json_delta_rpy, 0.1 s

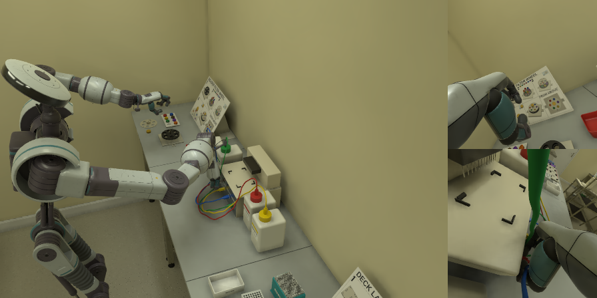R 739 84 47, 8 22 -97, -17 -96 -23, 1, tips 22 41 134, 27 71 136, 8 55 88. L 602 631 244, 54 15 -83, -80 -21 -56, 16, tips 24 -33 133, 26 -84 135, 9 -54 93. Base. Camera 250 -1488 1394, 27 78 -56, 95 -33 0

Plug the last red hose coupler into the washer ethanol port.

{"right": {"grip": 0.00}, "left": {"grip": 0.14}}
